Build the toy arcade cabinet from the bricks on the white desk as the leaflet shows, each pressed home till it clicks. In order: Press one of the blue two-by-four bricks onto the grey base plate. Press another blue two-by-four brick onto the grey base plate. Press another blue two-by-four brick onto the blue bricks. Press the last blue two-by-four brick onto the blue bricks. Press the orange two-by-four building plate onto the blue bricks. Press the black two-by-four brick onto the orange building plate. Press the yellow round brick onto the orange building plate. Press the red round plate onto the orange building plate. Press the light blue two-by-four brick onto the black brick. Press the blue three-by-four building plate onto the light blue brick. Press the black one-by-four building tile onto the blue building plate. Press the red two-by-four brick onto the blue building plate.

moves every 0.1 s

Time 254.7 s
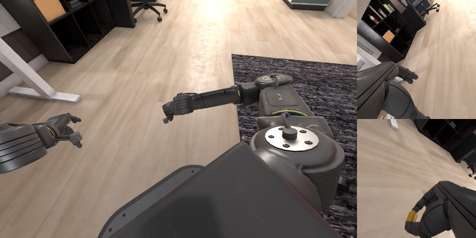C555 R488634350500600500441500581008t512524604i513553605m505537553r492534548l482534544e576573332 L417595305493599516540517410081t512508604i520414605m505413605r491466555l482467550e380537222 E467555

R499455500
R500461500t502515495m500501499r499501499l500501499
R500470500
R500477500e501488503
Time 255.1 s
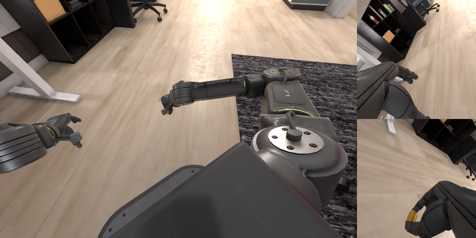C555 R488621350500600500441500581008t513525604i513553605m505538552r491535547l482535543e577568333 L417595305493599516540517410081t512508604i520414605m505413605r491466555l482467550e380537222 E467555

R500483500
R500488499
R500492499
hold
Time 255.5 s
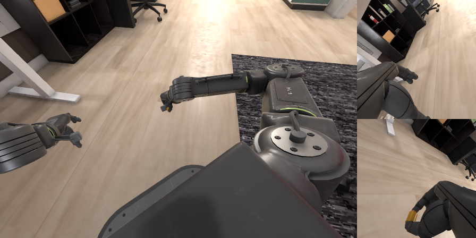C555 R488617350500600500441500581008t513525604i513553605m505538552r491535547l482535543e578566333 L417595305493599516540517410081t512508604i520414605m505413605r491466555l482467550e380536222 E467555

hold
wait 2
R500498500 L500498500
R500495500e499496500 L500495500e500495501
R500491500e499492500 L500491500e500491501
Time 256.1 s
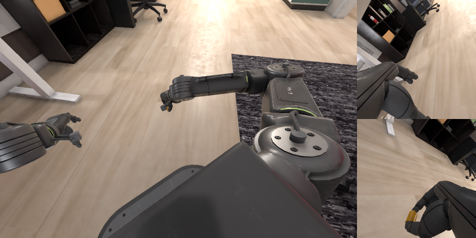C555 R488617350500600499441501581008t513525604i513553605m505538552r491535547l482535543e578566333 L417595305493599516540517410081t512508604i520414605m505413605r491466555l482467550e380537222 E467555

R500487500e499487500 L500486500e500486501
R500483500e499483500 L500483499e500483501
R500478500e499479501 L500478499e500479500
R500474499e499476501 L500475499e500476500
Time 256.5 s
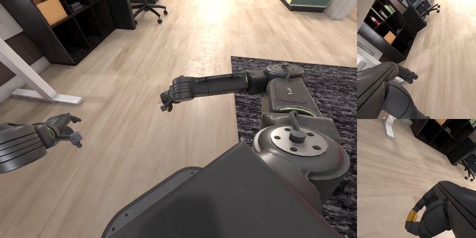C555 R488617350500600500441501581008t513525604i513553605m505538552r491535547l482535543e578567333 L417595305493599516540517410081t512508604i520414605m505413605r491466555l482467550e380537222 E467555

R500470499e500474501 L500471500e500473500
R500467499t501513496r500501500e500472500 L501467500e500471499
R500468500e500472500 L501468500e500471500
R500469500e499472500 L500469499e500472500
